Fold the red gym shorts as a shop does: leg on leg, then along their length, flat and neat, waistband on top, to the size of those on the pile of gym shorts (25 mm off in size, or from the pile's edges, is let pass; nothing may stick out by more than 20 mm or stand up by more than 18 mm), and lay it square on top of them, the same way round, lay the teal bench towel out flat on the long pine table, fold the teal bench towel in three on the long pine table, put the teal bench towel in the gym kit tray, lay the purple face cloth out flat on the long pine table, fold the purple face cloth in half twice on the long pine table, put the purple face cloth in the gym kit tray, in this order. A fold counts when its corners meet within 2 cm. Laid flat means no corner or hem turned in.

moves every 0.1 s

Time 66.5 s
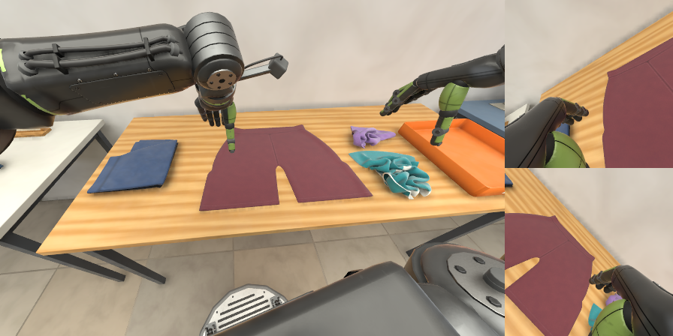C548 R581552329500600500469500595096t515488623i521606624m504606625r487607622l472604602e625541251 L481566338500600500531499405096t515512623i521394624m504394625r487393622l472396602e417522284 E482547

R499499499 L499499499
E510501
E535503
E568506
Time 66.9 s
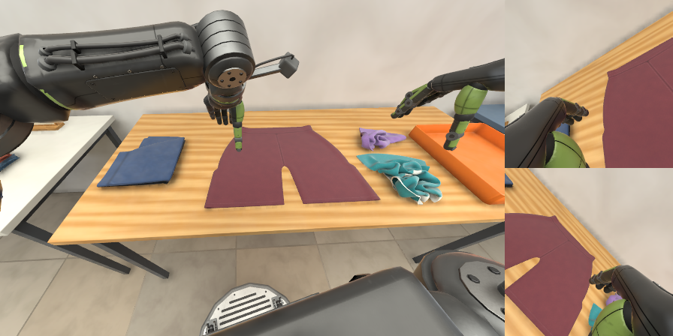C548 R588552322500600500476500597096t515488623i521606624m504606625r487607622l472604602e627541241 L489565339500600499524499403096t515512623i521394624m504394625r487393622l472396602e421522290 E486548

E595508
E605509
E595508
E567506
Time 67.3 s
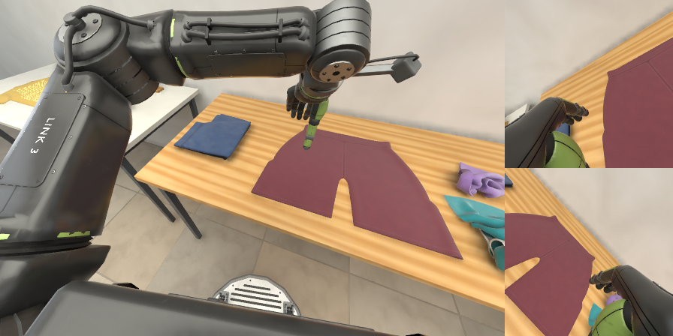C550 R618551277500600500517500598096t515488623i521606624m504606625r487607622l472604602e620540188 L535565333500600499483499402096t515512623i521394624m504394625r487393622l472396602e452521317 E510550

hold
hold
hold
hold
hold
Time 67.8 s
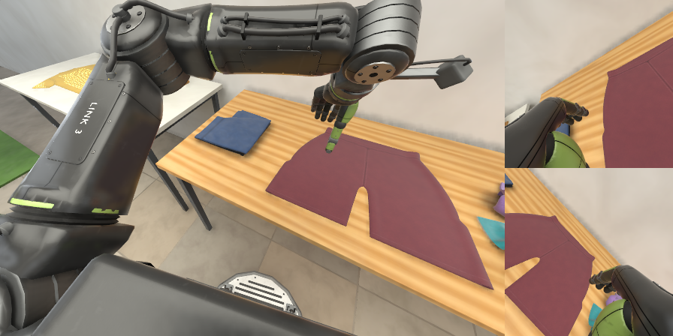C550 R621551267500600500526500597096t515488623i521606624m504606625r487607622l472604602e616540178 L543564329500600499474499403096t515512623i521394624m504394625r487393622l472396602e460521320 E515550

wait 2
E490500
E467499
E435498
E402497
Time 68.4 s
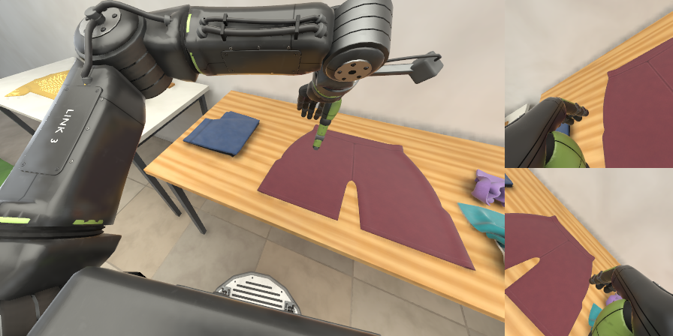C550 R616551281500600500515500599096t515488623i521606624m504606625r487607622l472604602e622540192 L532565334500600499485499401096t515512623i521394624m504394625r487393622l472396602e450521315 E509550

E374496
E356496
E350496
E355496
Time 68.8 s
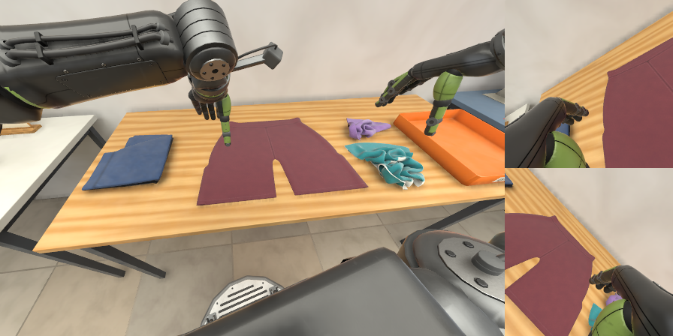C549 R570551337500600500459500591096t515488623i521606624m504606625r487607622l472604602e622540265 L470565336500600500541499409096t515512623i521394624m504394625r487393622l472396602e411521276 E476549

E371496
E398497
E433498
hold
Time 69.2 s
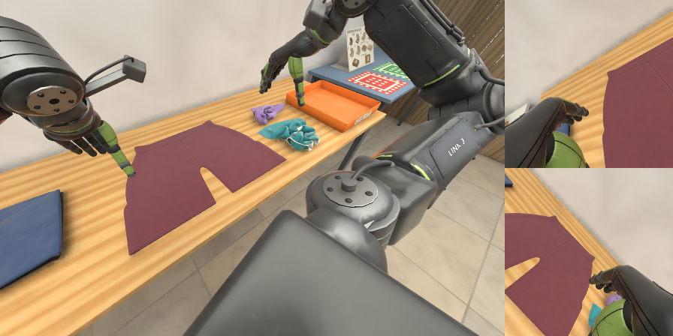C549 R511552358500600500421500561096t515488623i521606624m504606625r487607622l472604602e591541319 L423565311501600500579499439096t515512623i521394624m504394625r487393622l472396602e399522230 E448548

hold
hold
hold
hold
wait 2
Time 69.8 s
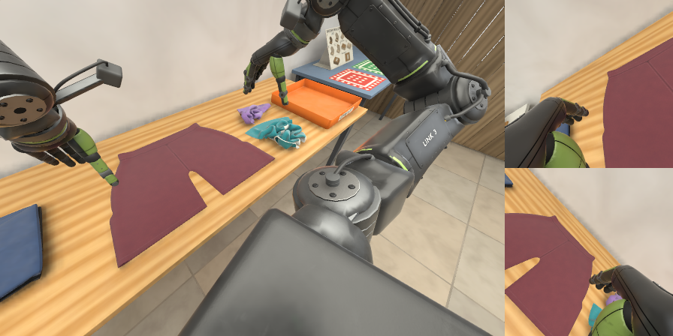C548 R505552359500600500418500557096t515488623i521606624m504606625r487607622l472604602e587541324 L419565307501600500582499443096t515512623i521394624m504394625r487393622l472396602e399522225 E445548

E510501
E536502
E569504
E596506
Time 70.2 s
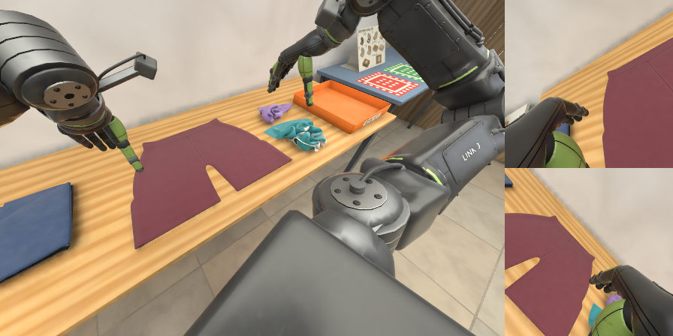C549 R527551356500600500429500571096t515488623i521606624m504606625r487607622l472604602e602540307 L434565319501600500571499429096t515512623i521394624m504394625r487393622l472396602e400521242 E455549

E606506
E595506
E564504
hold
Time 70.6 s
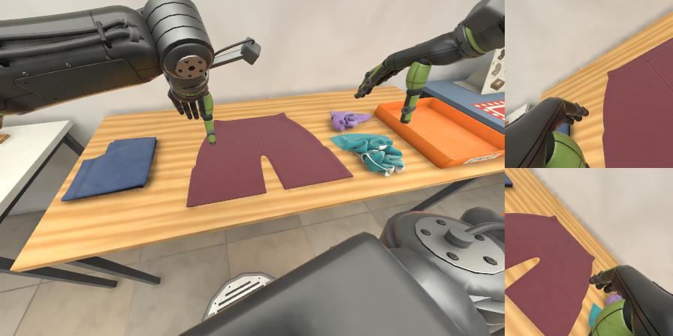C550 R571551337500600500460500592096t515488623i521606624m504606625r487607622l472604602e623540264 L471564336500600500540499408096t515512623i521394624m504394625r487393622l472396602e412521277 E476550

hold
hold
hold
hold
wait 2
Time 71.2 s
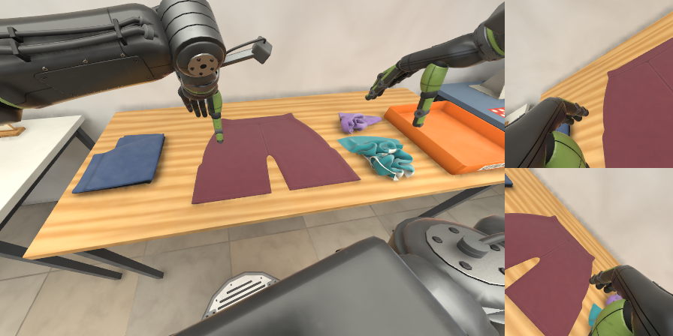C550 R574551335500600500462500593096t515488623i521606624m504606625r487607622l472604602e624540260 L474564337500600500538499407096t515512623i521394624m504394625r487393622l472396602e413521279 E478550

B502495504
B505486512
B510474523
B514464532
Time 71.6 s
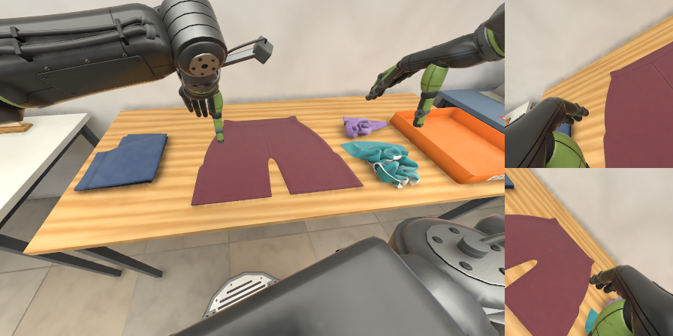C550 R574550335500600500462500593096t515488623i521606624m504606625r487607622l472604602e624540259 L474564338501600500538500407096t515512623i521394624m504394625r487393622l472396602e414521281 E478550

B517456538
B519451542
B520450544
B519452542
